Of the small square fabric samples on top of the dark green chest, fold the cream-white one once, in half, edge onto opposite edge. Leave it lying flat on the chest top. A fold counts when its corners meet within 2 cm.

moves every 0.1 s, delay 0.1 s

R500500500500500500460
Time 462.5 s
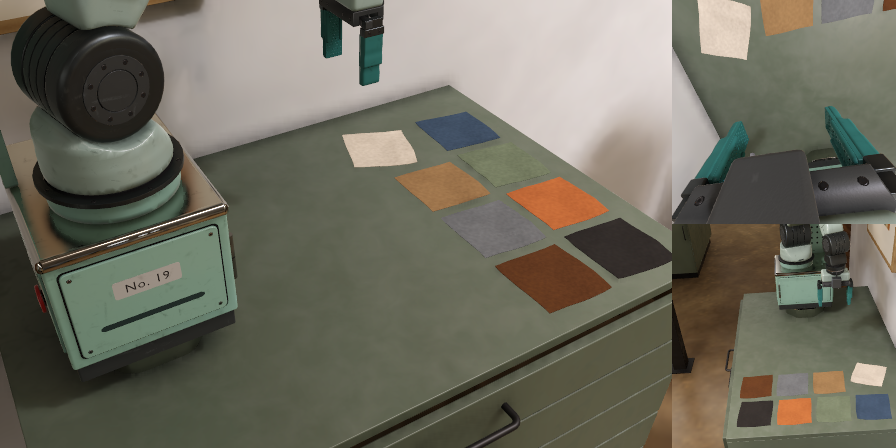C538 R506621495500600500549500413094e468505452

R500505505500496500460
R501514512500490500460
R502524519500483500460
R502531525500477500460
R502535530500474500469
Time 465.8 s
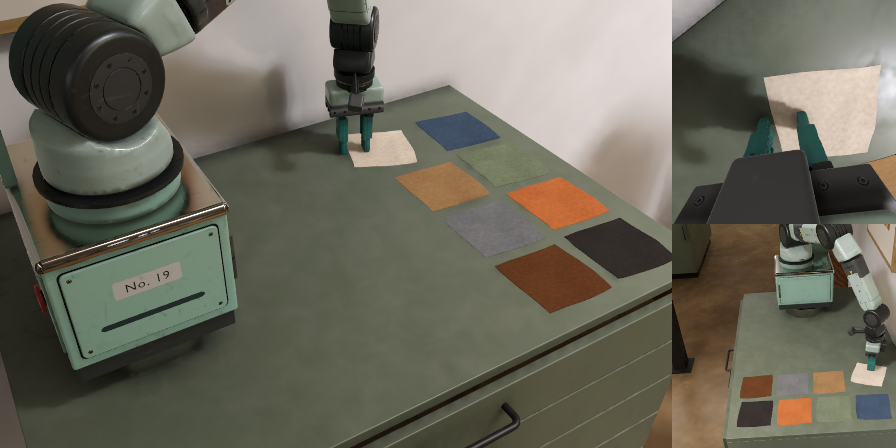C538 R509681536500600500598500519031e494557489

hold
R500503499500500501469
hold
hold
hold
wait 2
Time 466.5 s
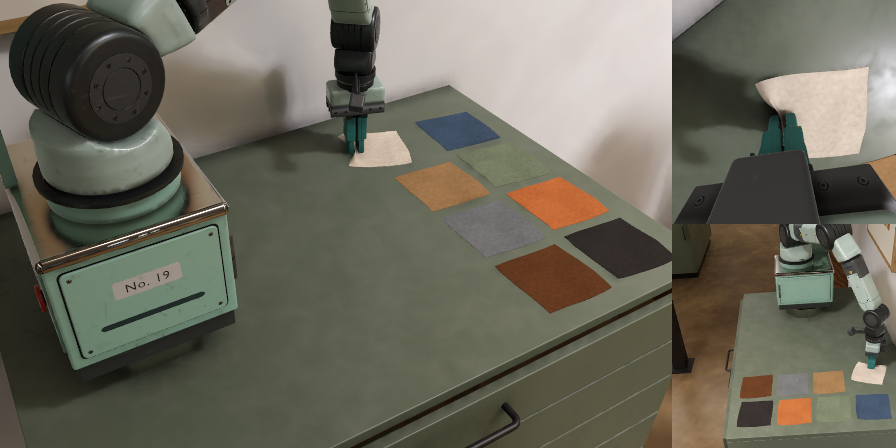C538 R509681536500600500598500519002e494557488

R499503500
hold
R499503499500500500500
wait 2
R503488500
R506477500
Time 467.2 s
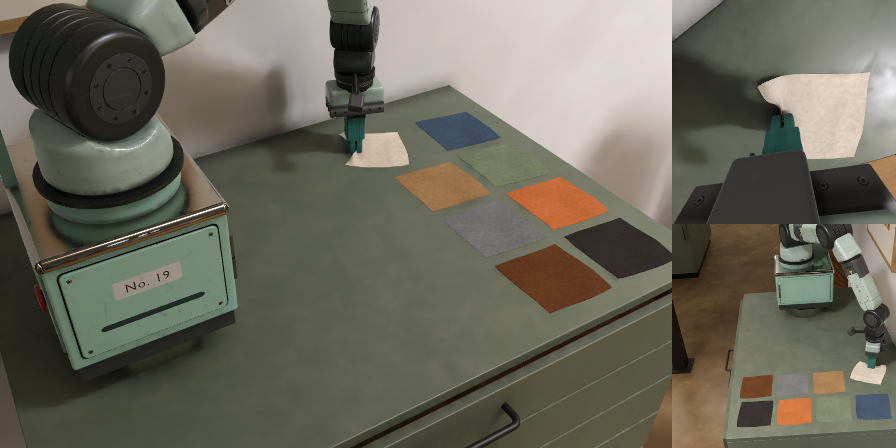C538 R509681536500600500598500519002e494557489

R510472501
R513475501
R517481501
R518487501
R512493501
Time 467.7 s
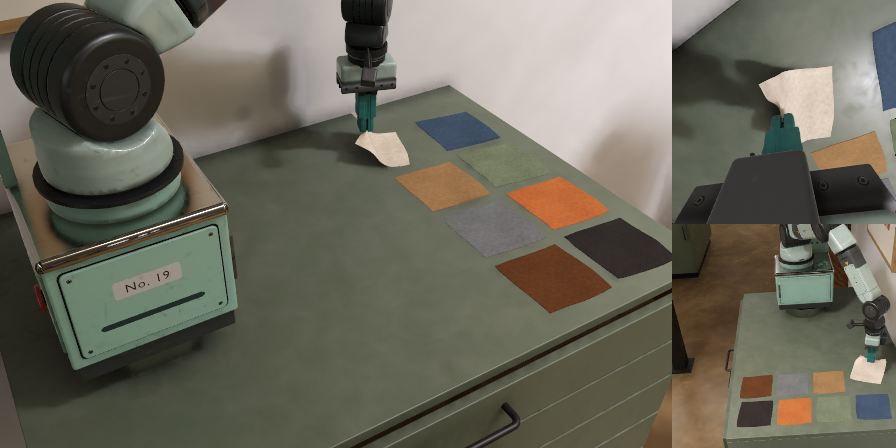C538 R514669536500600500598500519002e495551484

hold
hold
hold
hold
hold
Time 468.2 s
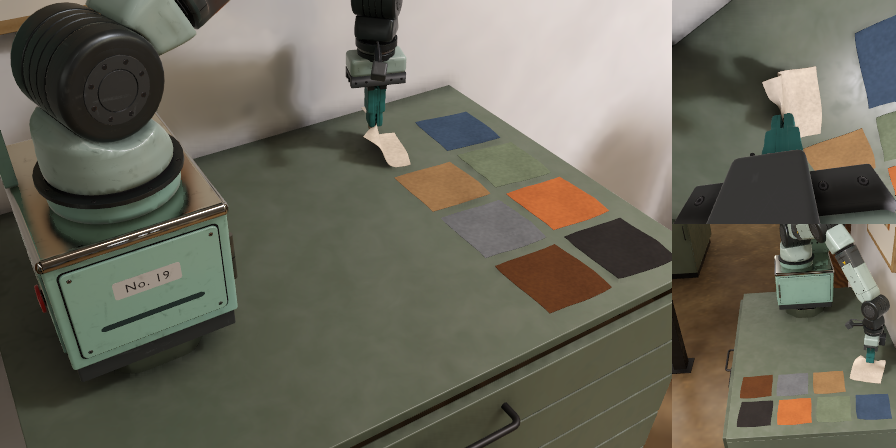C538 R517667536500600500598500519002e497551483

hold
R508504501500501500500
R516508501500503500500
R515515500500503500500
R510519499500503500500
R506519499500503500500
R505517499500503500500
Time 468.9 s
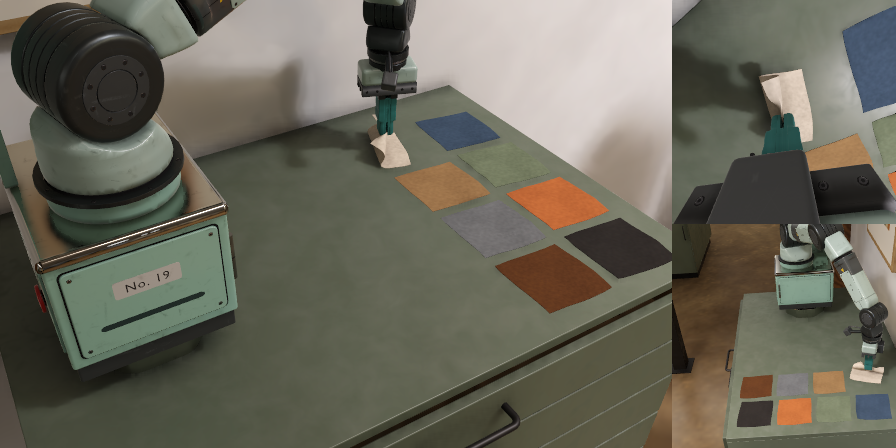C538 R523673537500600500599500515002e499557483

R502513499500502500500
R501509500
hold
R500501500
hold
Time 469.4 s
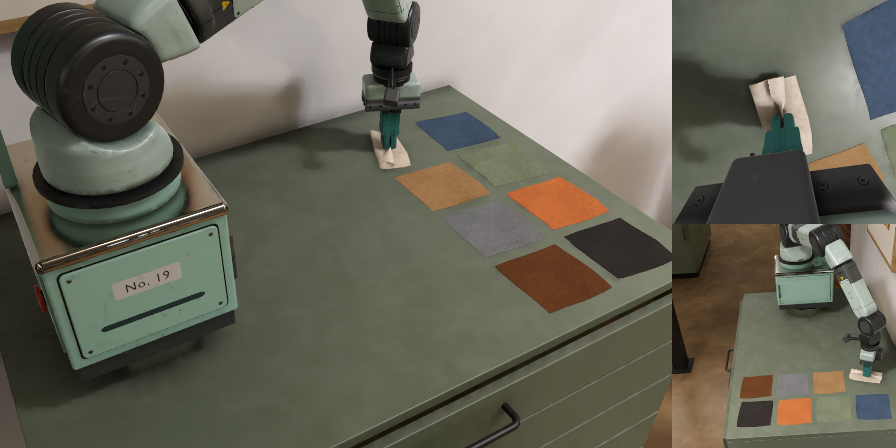C538 R524679536500600500599500512002e500562484

hold
R500501500500500500530
hold
hold
hold
hold
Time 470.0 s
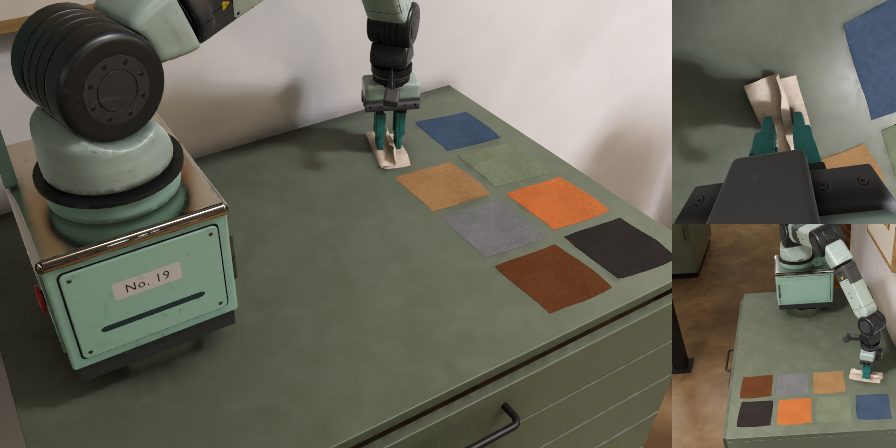C538 R524679536500600500599500512029e500562484

hold
R501500500
R507500501
R514501502
R518501503
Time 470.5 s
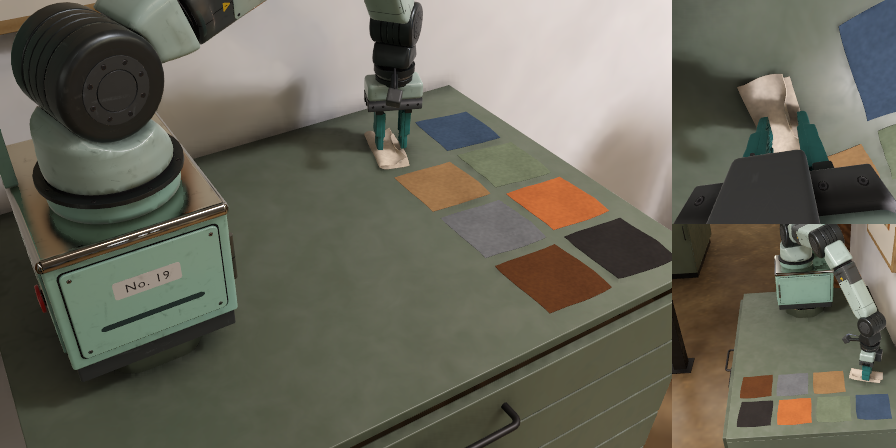C538 R526679537500600500599500512032e501563484

R519501503
R516502503
R512502502
R508503501
hold
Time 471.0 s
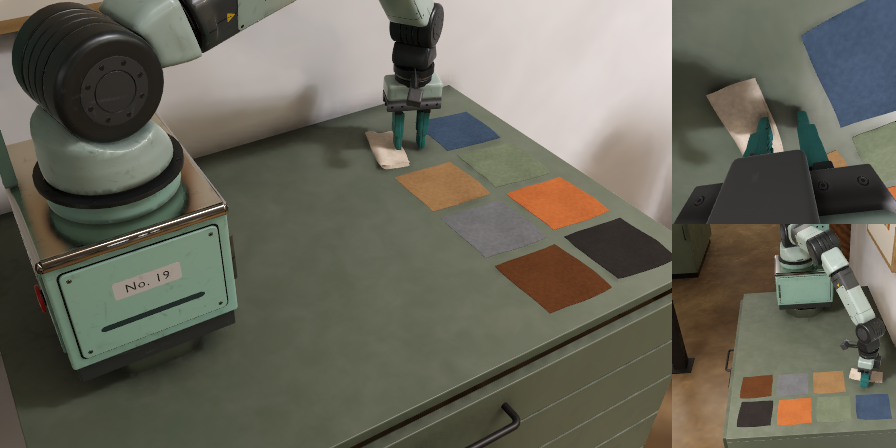C538 R534680538500600500599500512032e504569483

R501495500
R499486500
R495474499
R489465498
R482458497
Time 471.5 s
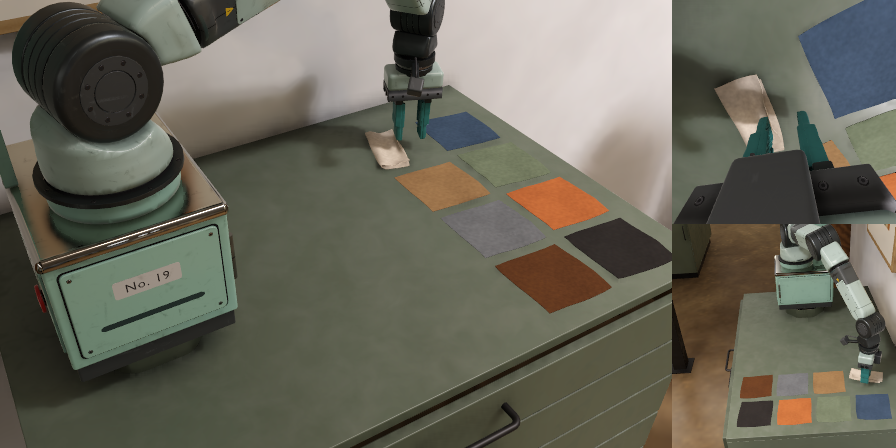C538 R533673538500600500599500512032e503565482

R478457497
R479465497
R483476497
R490488498
hold
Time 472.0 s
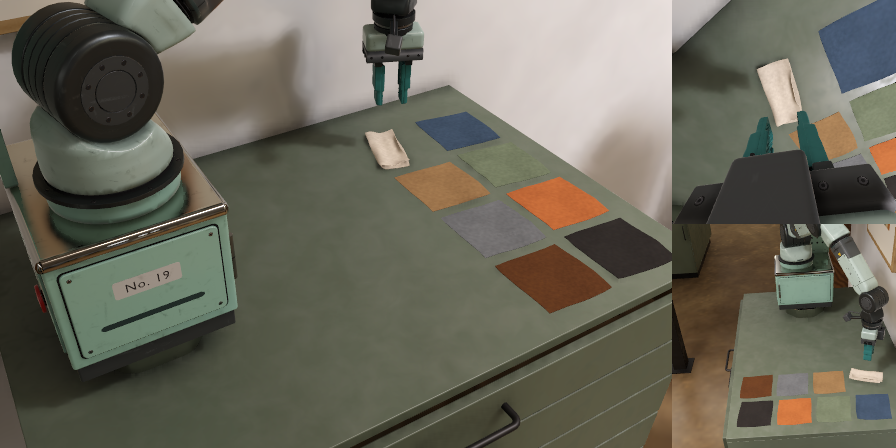C538 R524655536500600500599500512032e497546479

hold
hold
hold
hold
hold
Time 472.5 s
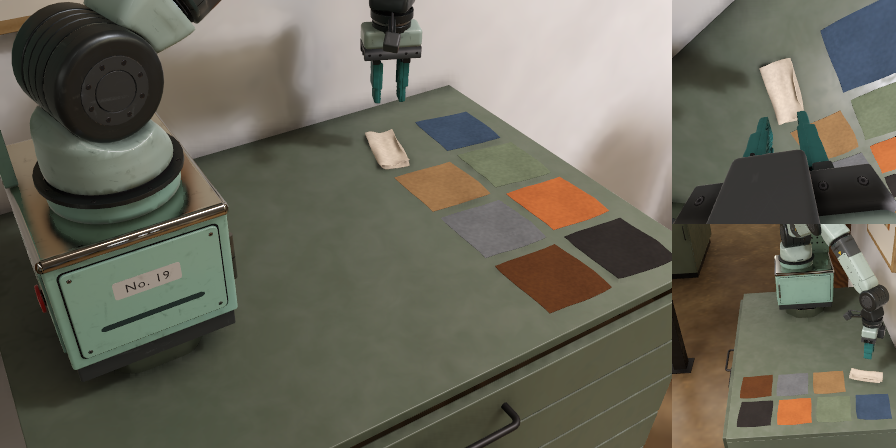C538 R523655536500600500599500512032e497545479

hold
hold
hold
hold
hold
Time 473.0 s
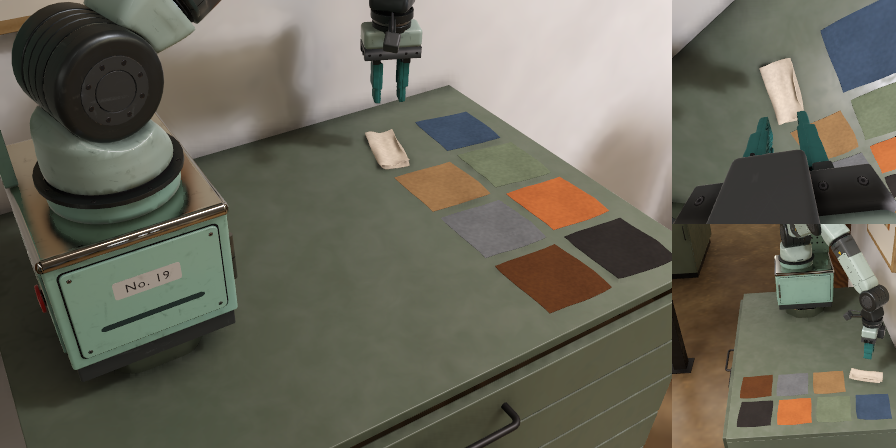C538 R523655536500600500599500512032e497545479

done
